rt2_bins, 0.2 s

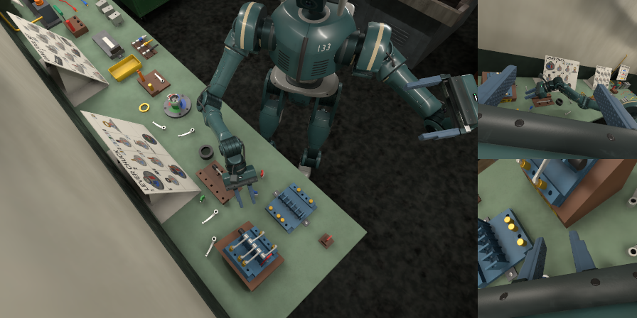R 613 -50 89, 55 42 -73, 58 -81 -3, 34. L 413 305 501, 44 -90 -7, -87 -44 22, 110. Base. Camera 888 92 1062, -39 -21 -90, -33 94 -7

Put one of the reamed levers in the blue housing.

0 138 100 130 121 138 103 177 128 128 128 128 128 128 0 128 128 128
